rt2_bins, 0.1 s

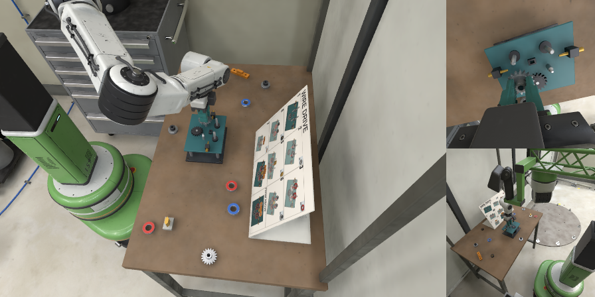R 622 -30 136, 0 0 -100, -15 -99 -1, 19. Base. Camera 781 -702 935, -9 55 -83, 100 7 -6

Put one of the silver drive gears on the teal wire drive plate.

0 128 128 126 128 128 126 255 128 128 128
